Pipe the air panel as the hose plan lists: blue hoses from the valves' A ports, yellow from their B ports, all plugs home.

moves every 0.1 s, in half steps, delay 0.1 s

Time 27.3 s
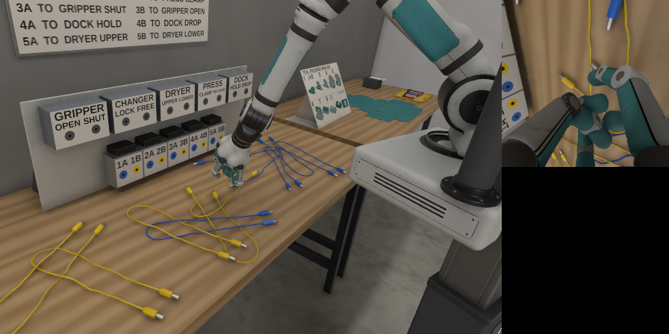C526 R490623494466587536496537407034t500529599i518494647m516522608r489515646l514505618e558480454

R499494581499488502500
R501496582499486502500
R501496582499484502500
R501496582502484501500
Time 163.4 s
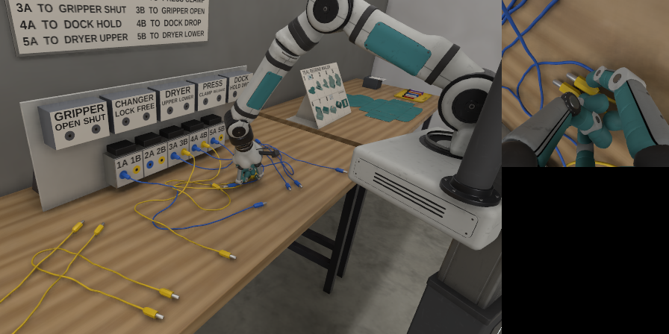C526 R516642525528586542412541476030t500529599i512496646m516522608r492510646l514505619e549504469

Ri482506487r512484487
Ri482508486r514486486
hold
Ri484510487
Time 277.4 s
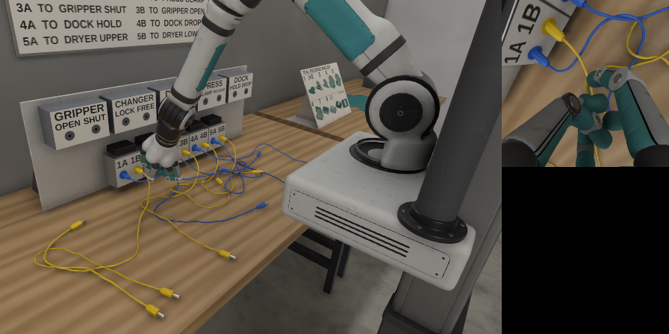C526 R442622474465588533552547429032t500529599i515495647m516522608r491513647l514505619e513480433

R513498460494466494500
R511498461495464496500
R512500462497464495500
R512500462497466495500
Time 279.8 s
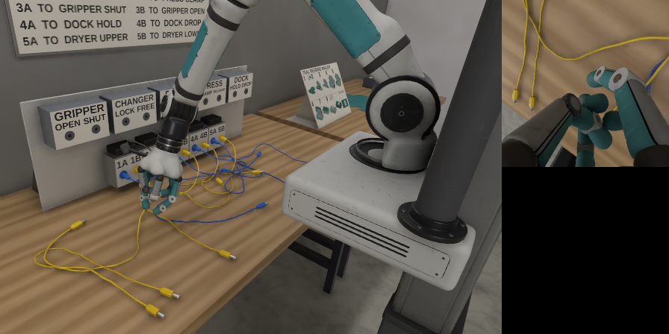C526 R450622433476593472585534541032t500529598i515495647m516522608r491513647l514505619e515477431

R506498475497470499500
R506498471497464499500
R506498471497464499500
R507498470497464499500
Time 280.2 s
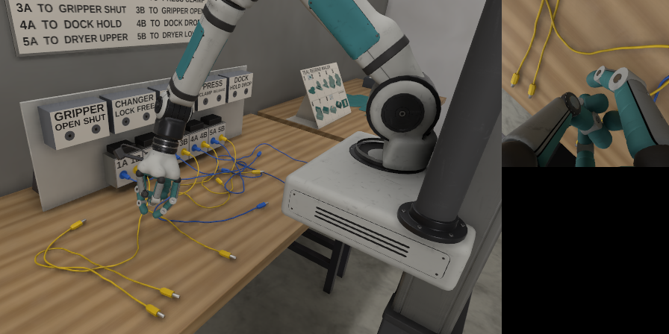C526 R451622427485593466572534561032t500529599i515495647m516522608r491513647l514505618e513479429

R509498472497466499500
R506498471497466499500
R506498471496464498500
R507498470498464497500
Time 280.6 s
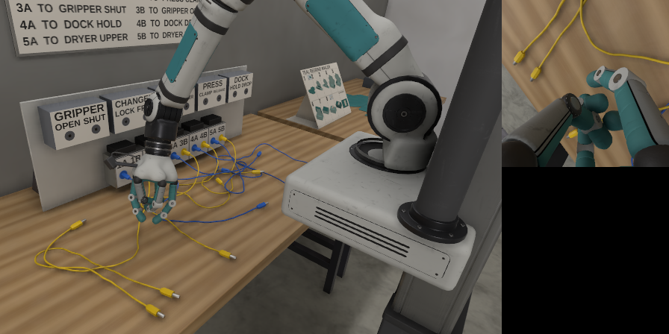C526 R452622420496592461553535577032t500529598i515495647m516522608r491513647l514505619e510481427

R507498470499464498500
R507498470497464499500
R506498471496466498500
R506498471498466497500
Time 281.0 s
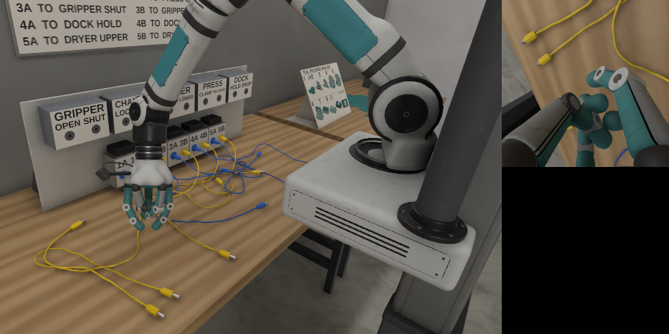C526 R453622413508591460531536588032t500529599i515495647m516522608r491513647l514505619e507483424

R506498468499464498500
R506498468497464499500
R508498467498466497500
R508498467498466497500
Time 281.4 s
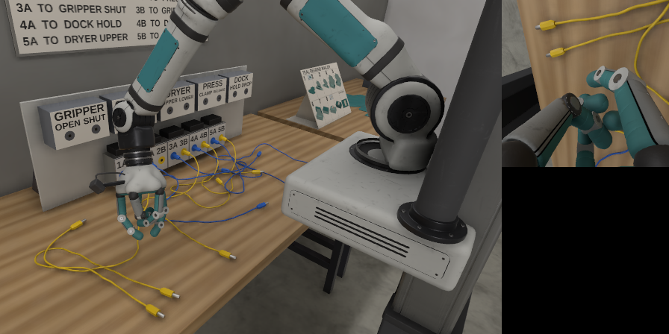C526 R455622405522591464504536593032t500529598i515495647m516522608r491513647l514505619e505485419

R507498465498466497500
R507500465498466497500
R507504465498464497500
R507508465499464494500
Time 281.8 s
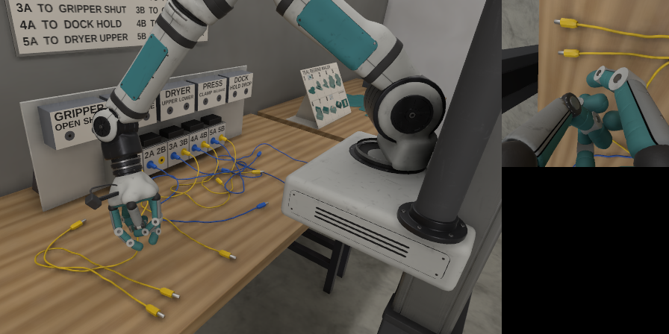C526 R456623398532590469483538591032t500529599i515495647m516522608r491513647l514505619e501488413

R506512468499466494500
R505518474499466494500
R505524478499468494500
R505532485499476494500
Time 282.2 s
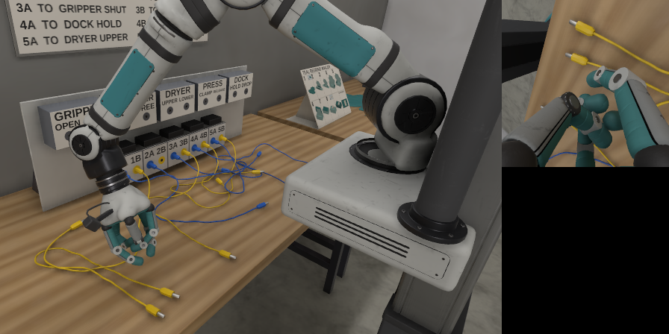C526 R457627393544587478462540583032t500529599i515495647m516522608r491513647l514505619e497495407

R503534493500486496500
R503522498
R503506501500498500500
hold
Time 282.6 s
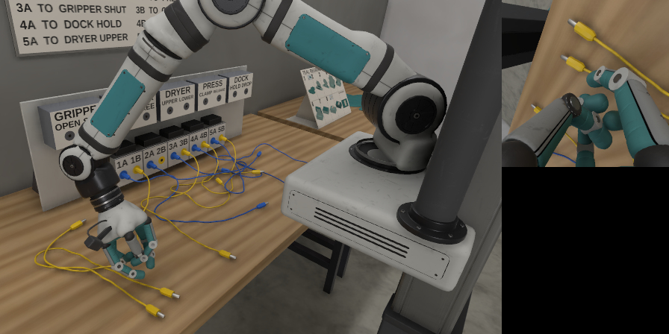C526 R457632392547586481457541581032t500529599i515495647m516522608r491513647l514505619e494500405

hold
R514504496
R527512491
R535518488
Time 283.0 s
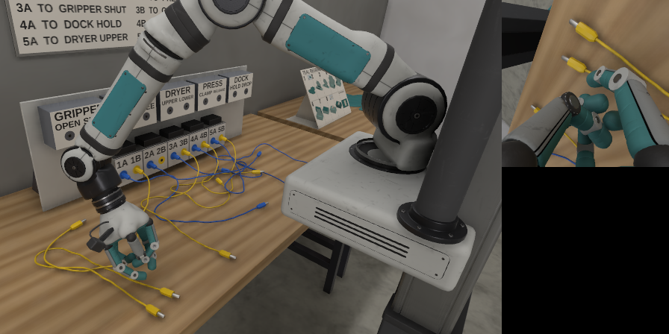C526 R460634391547586481457541581032t500528599i515495647m516522608r491513647l514505618e494500405

R537520487501498502500
R533520489
R525520492
R519520496
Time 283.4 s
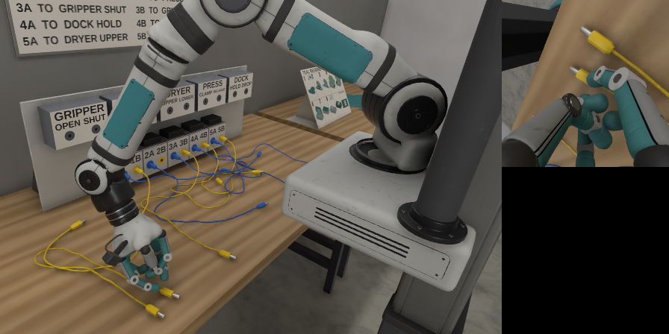C526 R466639388547587482456540580032t500529598i515495647m516522608r491513647l514505619e494500403

R512518497
R506516499
R504516500
hold
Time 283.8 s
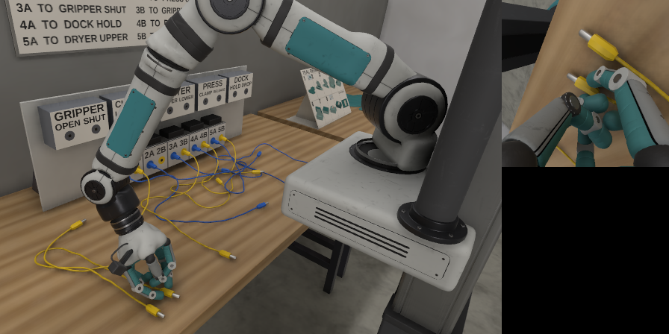C526 R468643388547587482456540580032t500528599i514494646m516522608r490512646l514505618e493502403

R504502500
Ri503501501r500502501
Ri504501501r500503501
Ri492505498r507493498
Ri484507491r512487491
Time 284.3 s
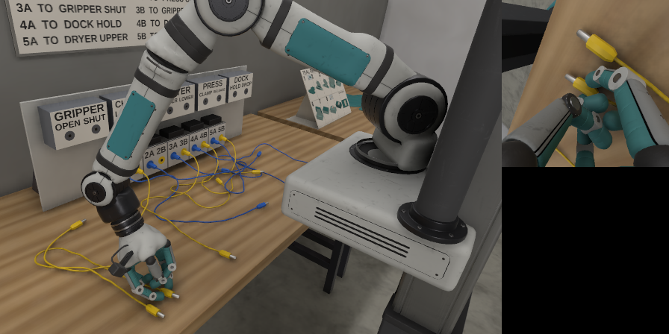C526 R468643388547587482456540580031t500529598i514495646m516522608r491511646l514505619e493502403

Rr511488492
Ri487507492r510491492
Ri488508492
Ri489508492r511492493
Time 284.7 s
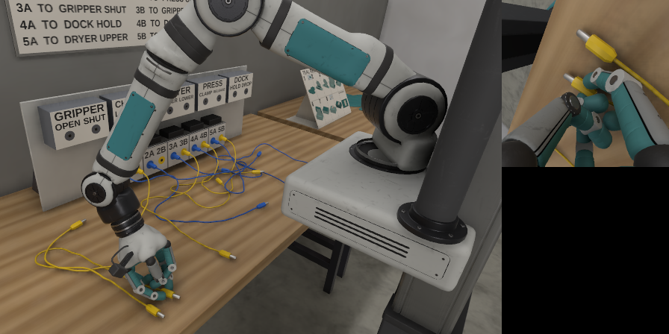C526 R468643388547587482456540580030t500529599i511494646m516522608r491509646l514505618e493502402

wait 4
Ri482508487r513485487
hold
hold
Rr514487488
